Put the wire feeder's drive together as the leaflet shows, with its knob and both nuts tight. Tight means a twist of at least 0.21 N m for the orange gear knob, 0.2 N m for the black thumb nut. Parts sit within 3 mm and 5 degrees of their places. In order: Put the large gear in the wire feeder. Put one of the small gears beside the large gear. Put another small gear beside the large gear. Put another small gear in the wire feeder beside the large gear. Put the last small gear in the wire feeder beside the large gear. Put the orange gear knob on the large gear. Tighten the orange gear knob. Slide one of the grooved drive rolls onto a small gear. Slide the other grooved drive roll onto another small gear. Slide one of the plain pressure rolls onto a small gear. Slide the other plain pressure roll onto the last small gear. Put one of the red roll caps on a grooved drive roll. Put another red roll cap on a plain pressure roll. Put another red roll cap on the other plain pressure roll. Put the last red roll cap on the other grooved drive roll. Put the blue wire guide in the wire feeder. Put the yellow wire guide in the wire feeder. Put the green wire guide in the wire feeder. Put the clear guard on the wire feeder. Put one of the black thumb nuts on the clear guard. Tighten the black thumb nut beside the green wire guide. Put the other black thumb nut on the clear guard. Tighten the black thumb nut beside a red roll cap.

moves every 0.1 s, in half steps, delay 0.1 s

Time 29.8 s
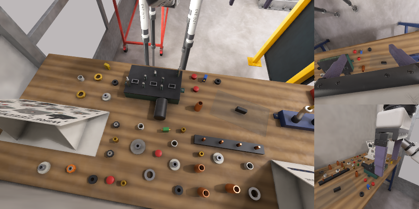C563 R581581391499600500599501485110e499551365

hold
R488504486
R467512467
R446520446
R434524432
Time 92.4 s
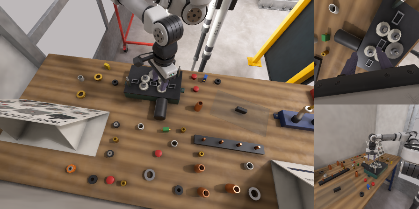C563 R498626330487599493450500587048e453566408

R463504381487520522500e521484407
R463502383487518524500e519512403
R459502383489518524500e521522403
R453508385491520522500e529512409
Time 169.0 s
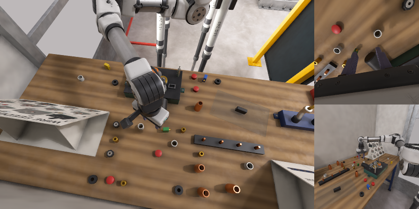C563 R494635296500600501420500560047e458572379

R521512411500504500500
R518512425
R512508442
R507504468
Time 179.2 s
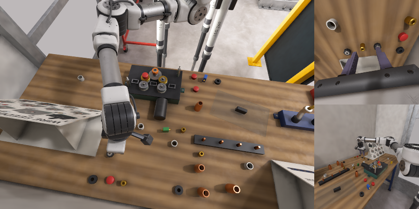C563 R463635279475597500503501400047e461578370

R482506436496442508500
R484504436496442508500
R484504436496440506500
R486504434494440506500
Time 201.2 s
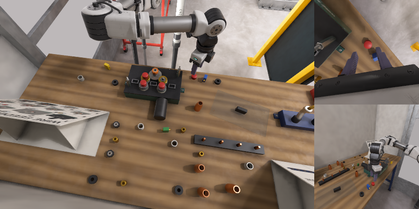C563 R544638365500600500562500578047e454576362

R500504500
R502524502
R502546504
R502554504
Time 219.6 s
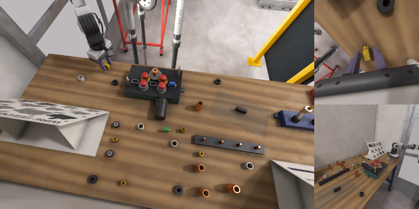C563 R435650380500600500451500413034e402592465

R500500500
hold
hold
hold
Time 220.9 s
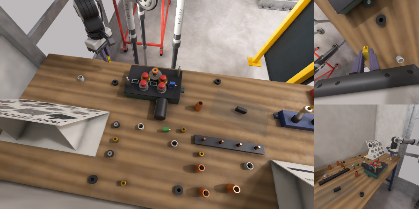C563 R442632376500600500456499410013e401581456

R593478449500484498500
R591482451500484498500
R591482449500484498500
R593480449500484500500
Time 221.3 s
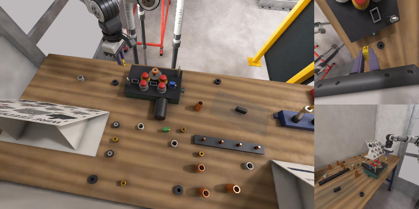C563 R464626364500600500468500405013e403573426

R593480449500486500500
R591484449500486500500
R589492451498484498500
R577518458498486498500
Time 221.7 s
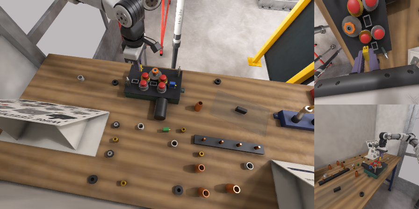C563 R484622352499600501479500402013e412568403

R559542466500492498500
R531552481500496500500
R510550494
R500530500
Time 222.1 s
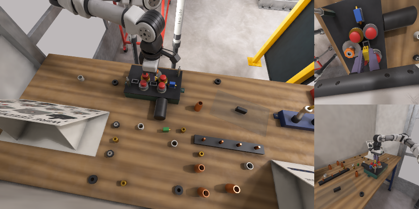C563 R495630346499600501485501401013e417570394

hold
hold
hold
R500502500e494510500
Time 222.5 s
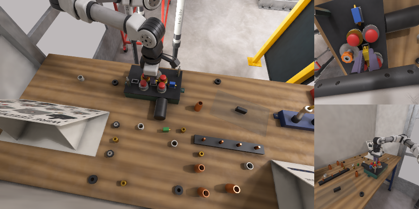C563 R495633347500600500485500401013e417572393

R498506500
R498510500
R500510500
R500510502
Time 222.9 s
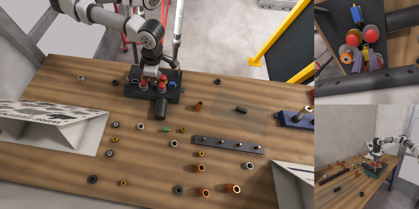C563 R494635347500600500485500401013e416574393

R500510502
R500510500
R500510500
R500508500
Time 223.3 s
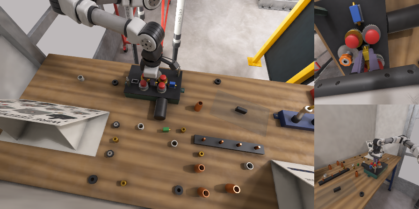C563 R494637347500600500485500401013e416574393

hold
hold
R500500500
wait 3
R500500500500500500510
R500500500500500500508
hold
hold
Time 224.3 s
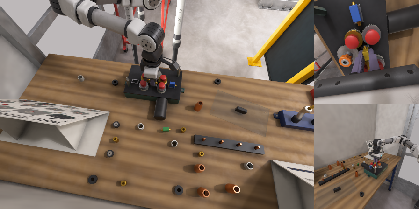C563 R494637347500600500485500401013e416575393

hold
hold
hold
hold
R500474498
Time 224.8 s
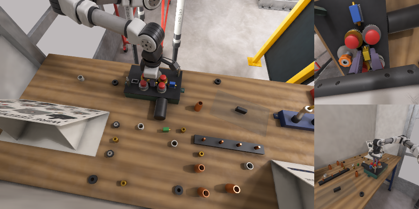C563 R494637347500600500485500401021e416575393

R502450492500498500513
R509446468500494498500
R518458437500490500500
R522478417500488500500
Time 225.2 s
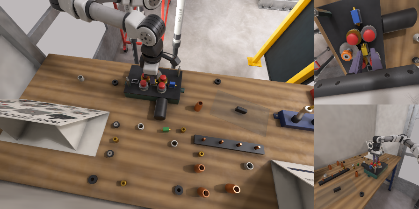C563 R496628342500600500488500401034e420571389

R525496407500486500500
R525506403498486500500
R525510403498486500500
R525512405498486500500
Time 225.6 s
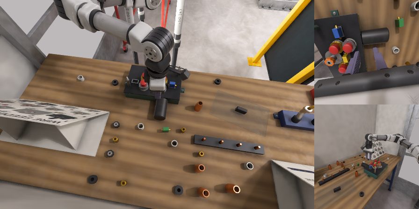C563 R501627322500600500498500400034e431573377

R525514405498486500500
R523520409498486500500
R522528417498488500500
R514538444498492500500
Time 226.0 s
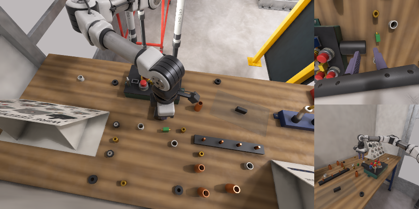C563 R506631302500600501509501400034e444577366

R505544472498494500500
R502530490
hold
hold
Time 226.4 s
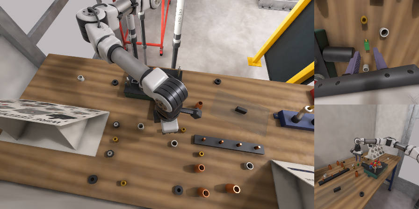C563 R507638296500600500512500401034e447581364

hold
R500520500500508500500
R502542500500516500500
R502548500
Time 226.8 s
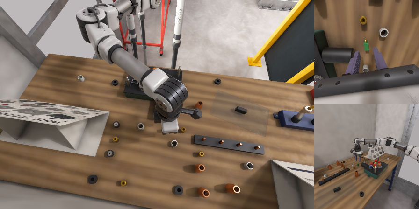C563 R507641296500600500508500400034e446582364

R502542500500504500500
R500534500
R500526500
R500514500
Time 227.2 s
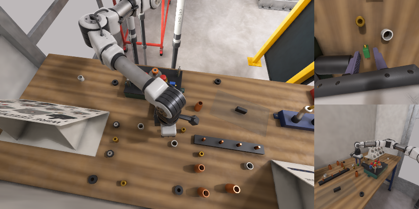C563 R508649296500600500505500400034e446586363

hold
hold
R498500500500500500473
hold
R500500500
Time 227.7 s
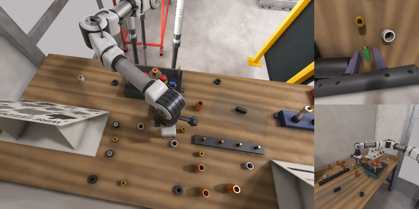C563 R508650296500600500505500400034e446586363

hold
hold
hold
hold
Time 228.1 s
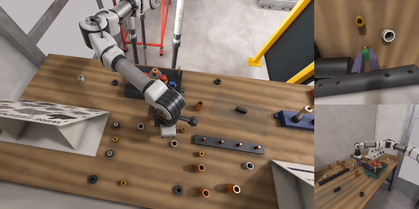C563 R508650296500600500505500400013e446586363

hold
R500472500
R498444502
R490424514500502500500
R481422533500504500500
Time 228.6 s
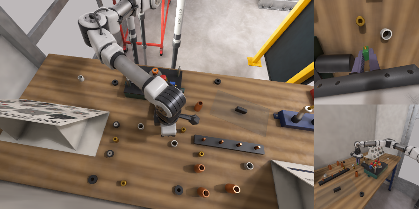C563 R508645296500600500505500400013e446583364

R468436553500506500500
R454454569502508500500
R448468580502508500500
R446478584502508500500
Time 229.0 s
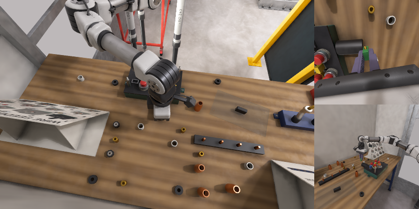C563 R499630309500600499500499400013e433574375

R446482586502508500500
R446480584502510500500
R444480584502510500500
R444482586502508500500
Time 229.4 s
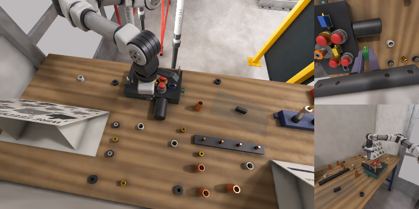C563 R488625327500600499493499400013e419571391

R446486586502508500500
R448496582502510500500
R456520567502508500500
R467544549
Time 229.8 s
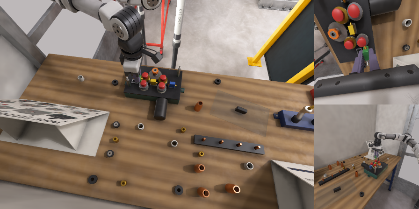C563 R477623345500600499487499401013e409571408

R481554527500502500500
R494548508
R500528500
R500510500
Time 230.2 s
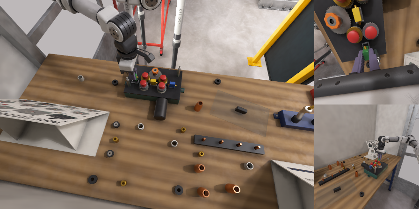C563 R474633350500600500485500401013e406575411

hold
hold
hold
R500504500
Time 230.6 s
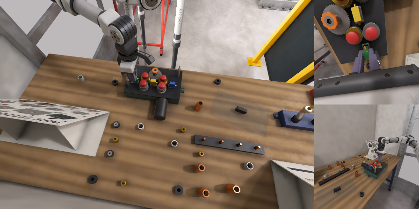C563 R474634350500600500485500401013e406575412

R500506500
R500508500
R502510500
R500510500
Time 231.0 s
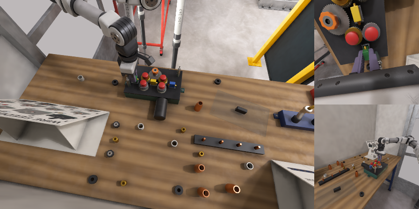C563 R474636350500600500485500401013e406576411

R500508500
R500508500
R500508500
R500506500
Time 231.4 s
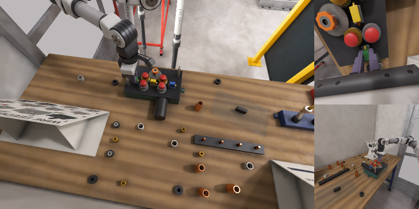C563 R474637350500600500485500401013e406577411

hold
hold
R500502500502500500510
R500502500502500500508
hold
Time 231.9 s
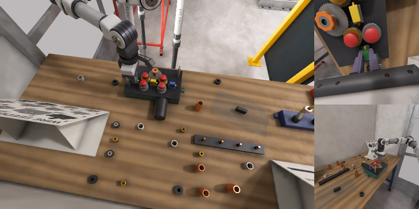C563 R474638350500600500485500401013e406577411

hold
hold
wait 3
R502470500
R510444498500502500515
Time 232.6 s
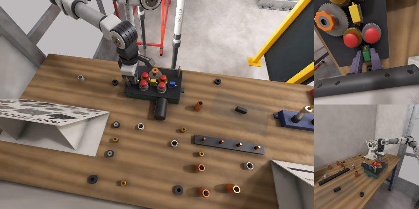C563 R474638350500600500485500401021e406577411

R542442491498504500500
R577456480500506500500
R605476471500506500500e557478406
R619494469500508500500
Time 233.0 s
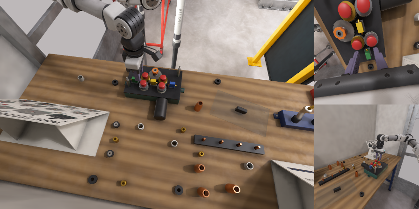C563 R482627348500600500482500402036e411570404

R623504466500510500500
R625506466500510500500
R625506466500508498500
R625506468500508498500
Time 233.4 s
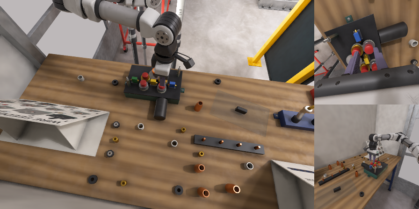C563 R512627339499600500475500403036e433566377

R623506468500508498500
R623504466498508500500
R625504464498510500500
R625506466498510498500
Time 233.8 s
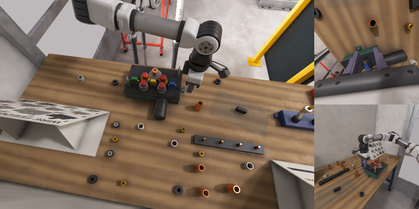C563 R539628332499600500469500405036e458566363

R623508466500508498500
R623506464500508498500
R623506464498510498500
R621508467498510498500
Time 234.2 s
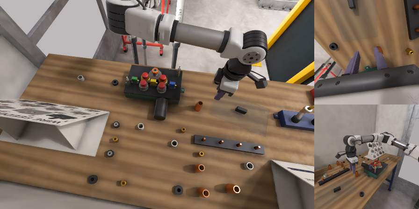C563 R566629325500600501463500407036e484569356

R611514469500508500500
R597522473500506500500
R563536480498504498500
R532544487498504498500
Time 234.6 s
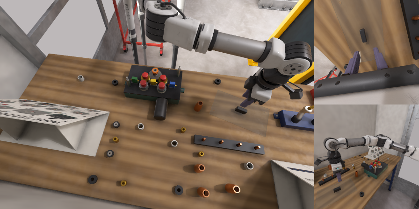C563 R587632319499600501458501409036e504573356

R510532492
hold
R498502500
hold
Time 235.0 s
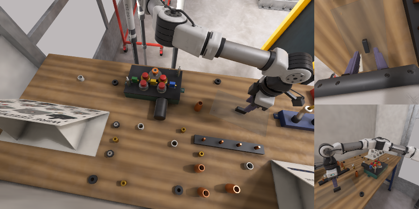C563 R591638318500600500456500410036e508577356

R500504500
R500522502
R498544504
R498552502
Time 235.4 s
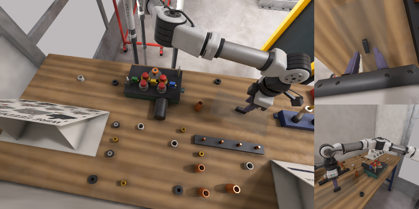C563 R591640318500600500456500410036e508578356

R500548502500502500500
R500540500
R500528500
R500516500
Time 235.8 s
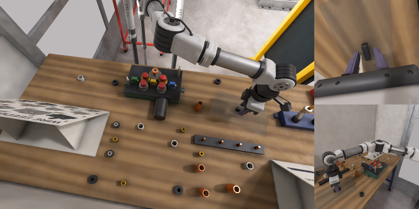C563 R591650319500600500456500410036e508583355

hold
hold
R500500500500500500472
hold
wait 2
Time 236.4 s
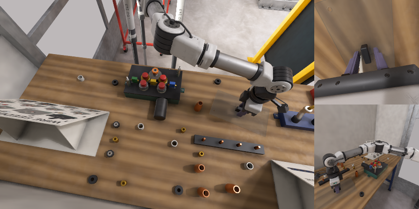C563 R591652319500600500456500410036e508584355

hold
hold
hold
hold
hold
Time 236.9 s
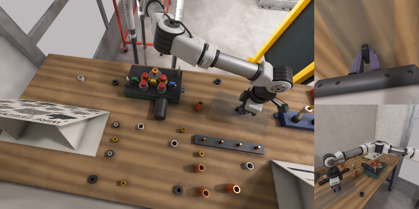C563 R591652319500600500456500410015e508584355

hold
R500468500
R496436500500498500500
R476414503500496500500
R448412507500492500500
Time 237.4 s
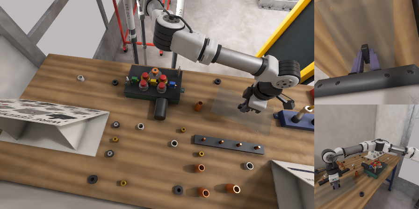C563 R590643319500600500456500410015e507581355

R416428510500490500500
R390448513500490500500
R376462516500490500500
R373468520502488502500
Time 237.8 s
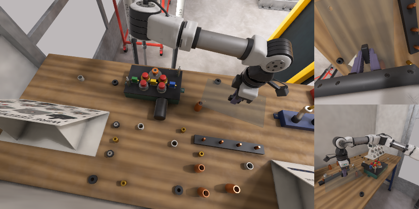C563 R571629321501600499463499407015e489571355

R373472526502488502500
R375474534502490502500
R377476544500490502500
R379478551500488502500
